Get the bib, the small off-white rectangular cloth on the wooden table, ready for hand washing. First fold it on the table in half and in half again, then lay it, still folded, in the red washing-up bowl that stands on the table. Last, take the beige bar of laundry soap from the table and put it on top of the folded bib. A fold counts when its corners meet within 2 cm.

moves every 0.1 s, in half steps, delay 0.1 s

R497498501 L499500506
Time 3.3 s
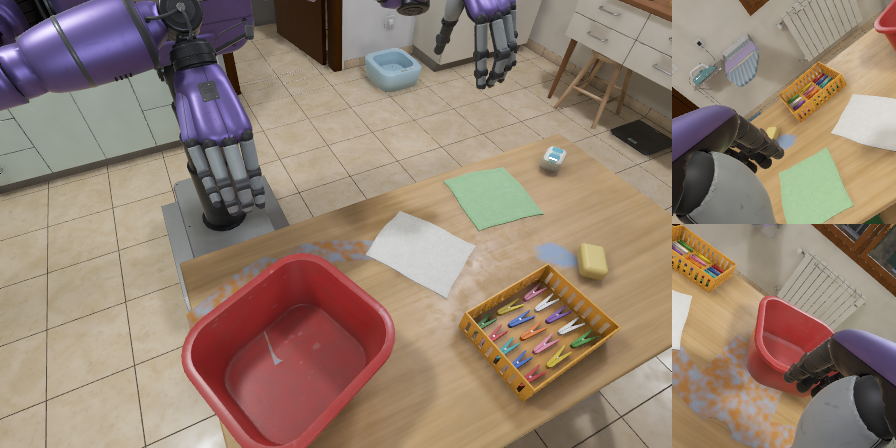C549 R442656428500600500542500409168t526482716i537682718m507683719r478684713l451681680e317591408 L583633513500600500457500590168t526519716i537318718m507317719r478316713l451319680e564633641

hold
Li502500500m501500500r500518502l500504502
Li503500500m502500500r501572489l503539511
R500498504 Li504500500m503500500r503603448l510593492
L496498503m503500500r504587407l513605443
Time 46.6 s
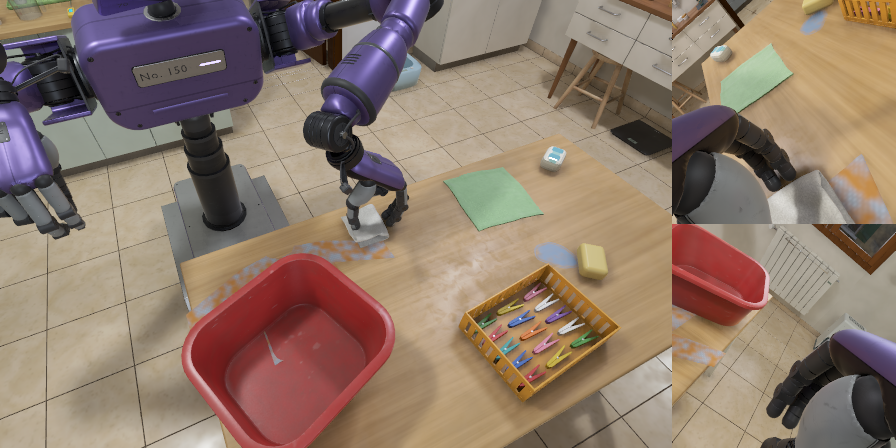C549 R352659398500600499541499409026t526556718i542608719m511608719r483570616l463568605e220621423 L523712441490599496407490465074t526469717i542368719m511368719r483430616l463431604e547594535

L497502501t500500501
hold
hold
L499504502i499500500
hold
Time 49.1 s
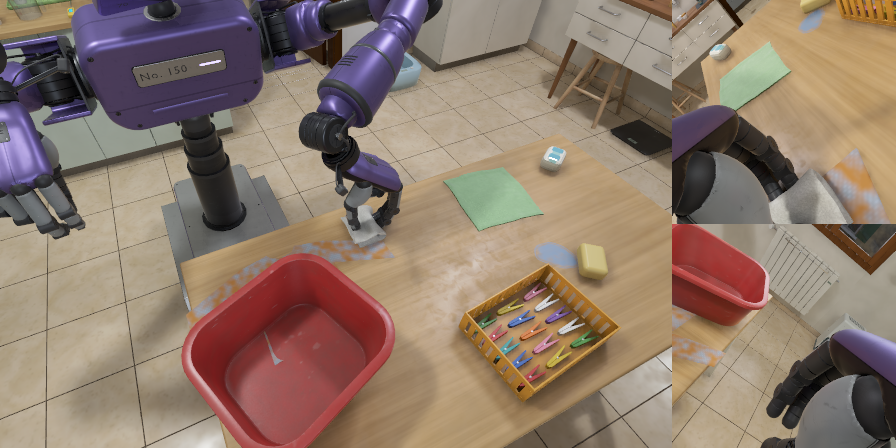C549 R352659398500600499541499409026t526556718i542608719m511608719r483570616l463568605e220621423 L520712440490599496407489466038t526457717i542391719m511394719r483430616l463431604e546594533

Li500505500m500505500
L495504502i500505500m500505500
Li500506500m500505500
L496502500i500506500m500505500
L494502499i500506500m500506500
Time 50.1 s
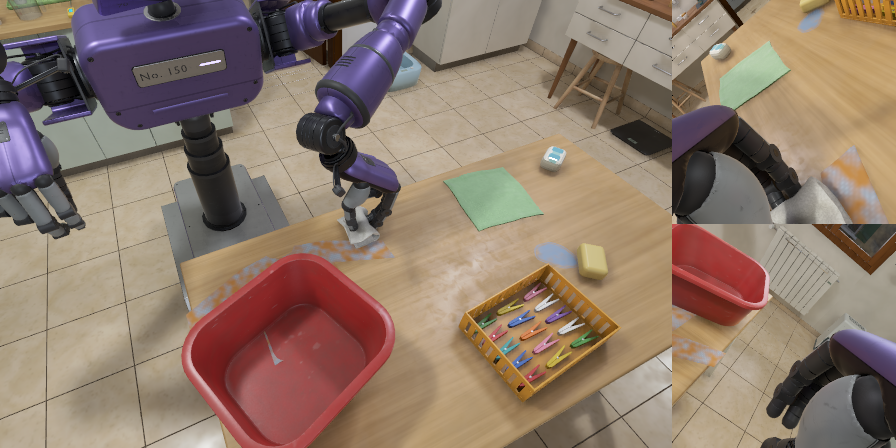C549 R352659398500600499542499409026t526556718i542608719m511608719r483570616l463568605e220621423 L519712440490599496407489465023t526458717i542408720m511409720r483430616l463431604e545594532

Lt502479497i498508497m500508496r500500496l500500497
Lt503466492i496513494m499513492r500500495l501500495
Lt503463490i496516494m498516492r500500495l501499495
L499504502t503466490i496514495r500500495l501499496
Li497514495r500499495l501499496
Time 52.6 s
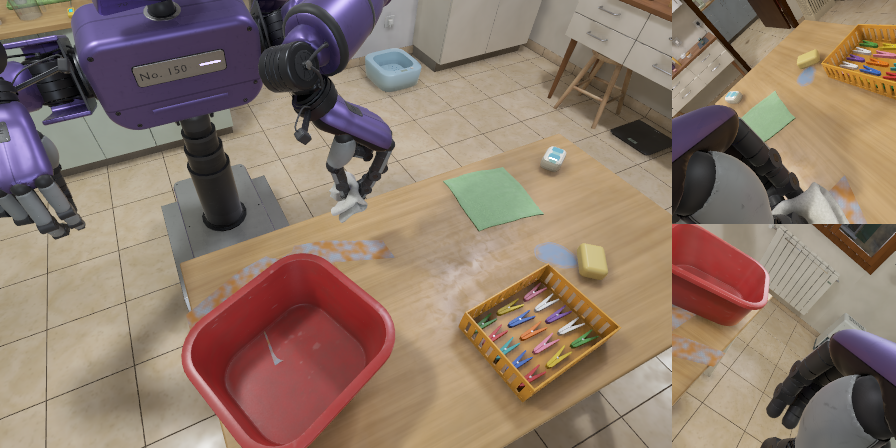C549 R352659398500600499541499409026t526556718i542608719m511608719r483570616l463568605e220620423 L509664425495600498403495476007t527447718i542414719m511414718r482425598l461427589e529576530

L456432436495518491500e416470453
L451444427494518490500e409474449
L446464418494520490500e417498437
L445484413495522488500e426520428
L443498412493522488500e429532426
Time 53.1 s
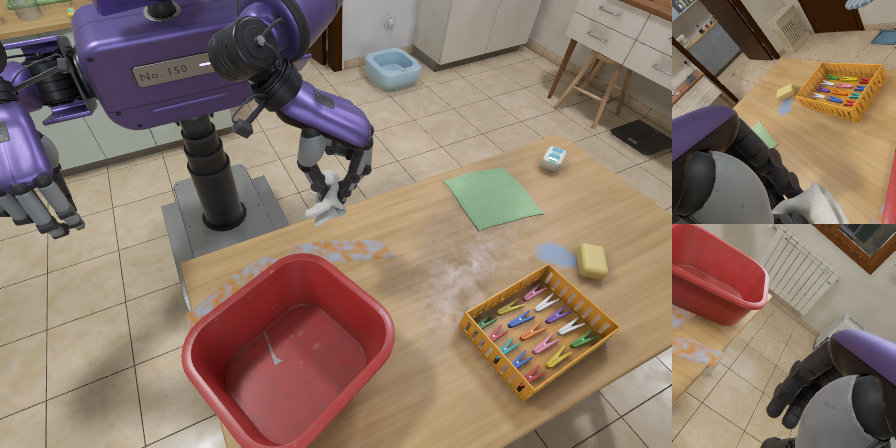C549 R352659398500600499541499409026t526556718i542608719m511608719r483570616l463568605e220620423 L497649404501600500400501493006t528447718i542414719m511414718r482425598l461427589e508567519

L441502411491522487500e438544427
L441500411490524488500
L441502411492524489500
L443506412490524488500e445564431
L441510411490524488500e457586428
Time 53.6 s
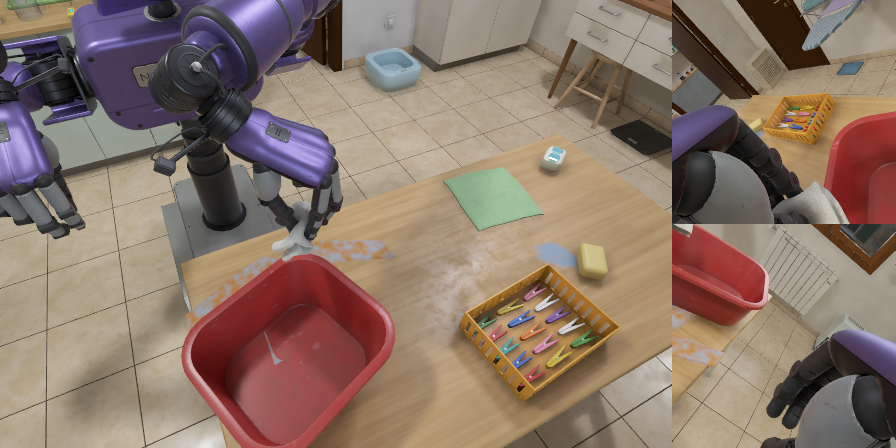C549 R352659398500600499541499409026t526556718i542608719m511608719r483570616l463568605e220620423 L481649380511599500401510513006t529446718i542413719m511414718r482425598l461427589e487575501

L443516412490524488500e458600426
L445520411489522490500e454604431
L446530414489522490500e450606438
L449536417488522488500e447608445
L458554431487520489500e460602454
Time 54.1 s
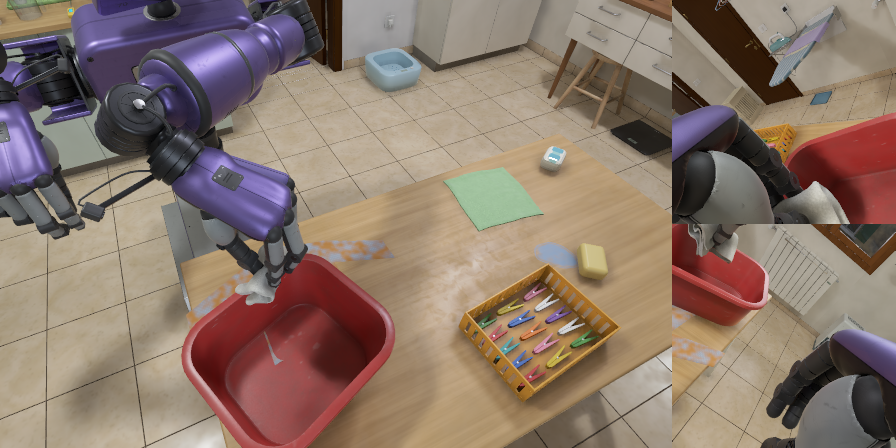C549 R352659398500600499541499409026t526556718i542608719m511608719r483570616l463568605e220620423 L466653355518598497407518533006t530446718i542413719m511414718r482425598l461427589e471597484

L469566445488516492500e476588468
L485574466490512493500e499584475
L495576482e515576483
L502580492e521566488
L505582498494502499500e517562488
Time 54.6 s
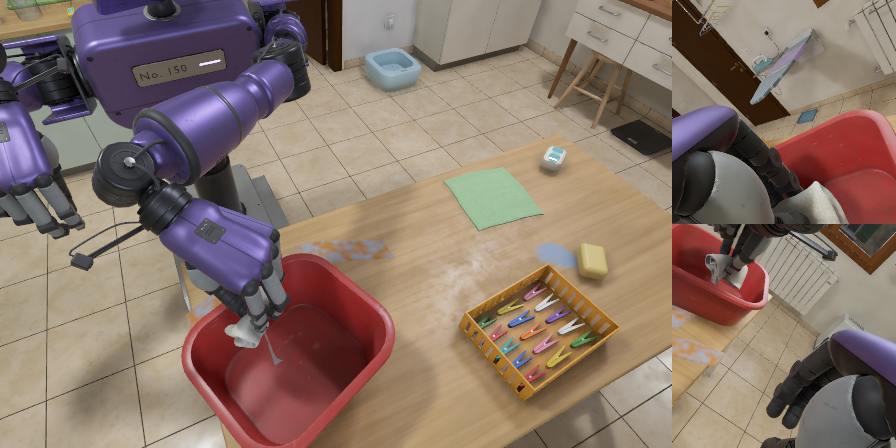C549 R352659398500600499542499409026t526556718i542608719m511608719r483570616l463568605e220620423 L461672343523597493412524541006t530446718i542412720m511415718r482425598l461427589e464616476

L509580500e512570488
L512574497e503576488
L518560495498500499500
L520550496499500497500
L523544494497502496500
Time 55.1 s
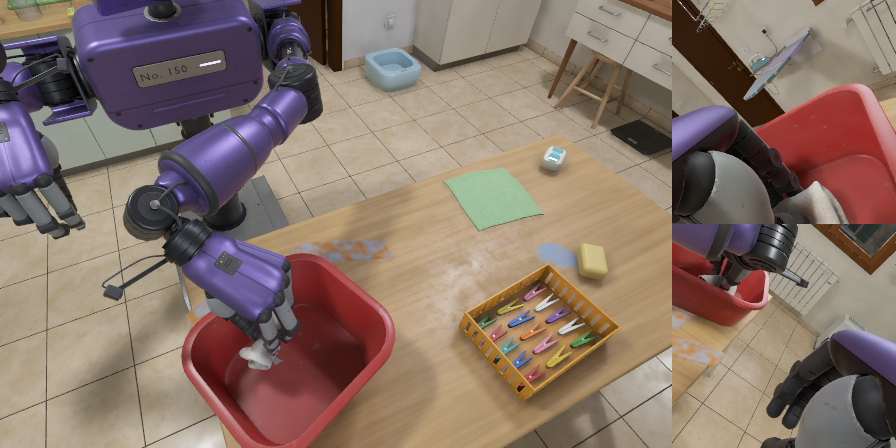C549 R352658398500600499542499409026t526556718i542608719m511608719r483570616l463568605e220621423 L465692341524597490412526540006t530446718i542412720m511414718r482425598l461427589e471629475

L527542491496502494500
L529538490e483558489
L529534490497500496500
L531530491497500496500
L529524490
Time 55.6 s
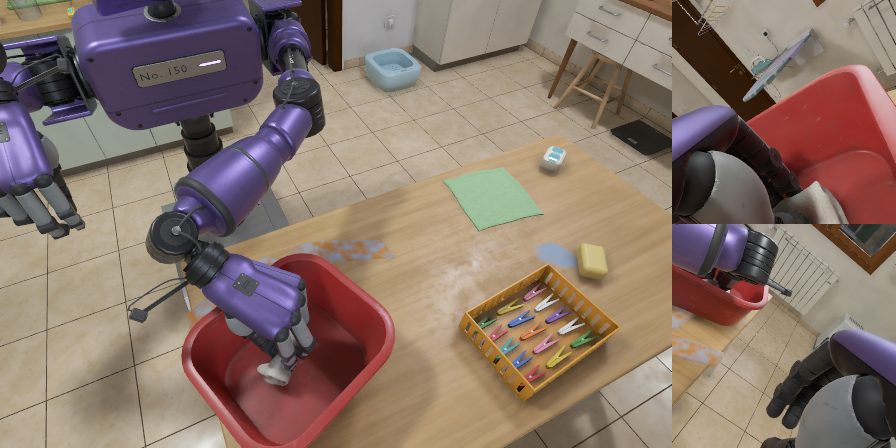C549 R352659398500600499541499409026t526556718i542608719m511608719r483570616l463568605e220621423 L473703338527596489413530540006t530445718i542412720m511414718r482425598l461427589e473638474

L531516491
L531512491
L529510492
L523510494
L514506498
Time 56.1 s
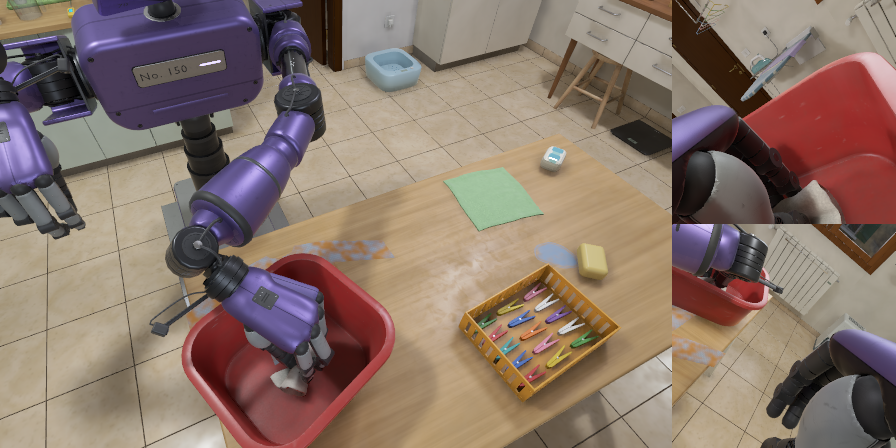C549 R352659398500600499541499409026t526556718i542608719m511608719r483570616l463568605e220621423 L481708334528595489413530540006t530445717i542412720m511414718r482425598l461427589e474642474

L505504503
hold
hold
L501500503499500497500
L503498504t498477493i497506497m499503496r500500502l501501502
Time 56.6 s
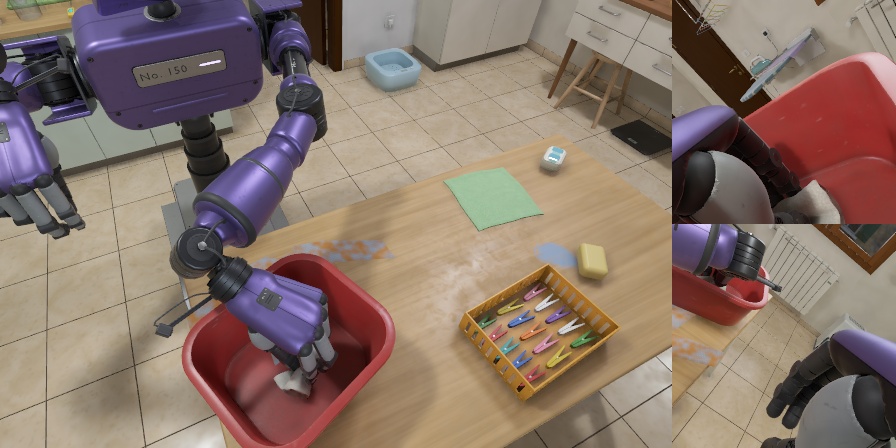C549 R352659398500600499542499409026t526556718i542608719m511608719r483570616l463568605e220621423 L482708333528595488414530540006t530445717i542412720m511414718r482425598l461427589e475642474

L500496504t497502499i500482502m500481500r500501506l501502506
L500494504t496524501i502464501m500463501r501504515l502504512
L500492504t496530501i502457499m500457501l501503508
L500490504t497530500i498468497m500469500r500502508l500501503
L498492504t499521499i498486498m500485500r500500504l500500503
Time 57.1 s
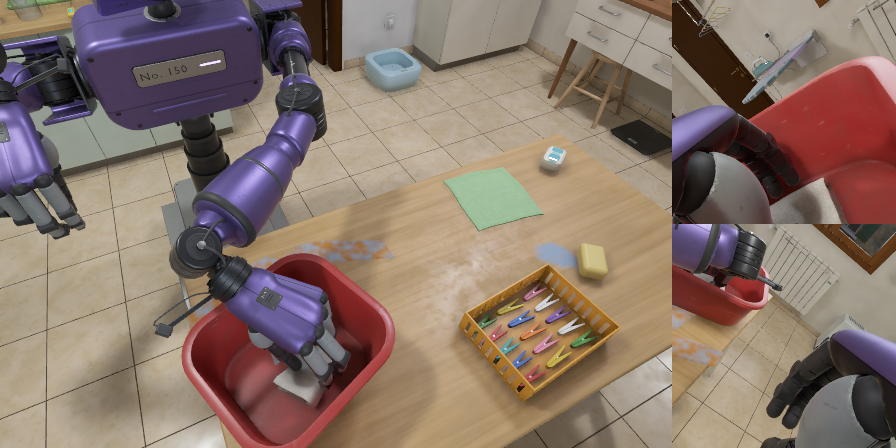C549 R352659398500600499542499409026t526556718i542608719m511608719r483570616l463568605e220621423 L483706333529595488414531540066t526464718i544372720m511373719r483429612l462431600e474642474

L498492504t499514499m500496500r500500503
L497480505i500501501
L496466507t500504500l501500502
L496454507t501500500l501501502
L493450505t501493501
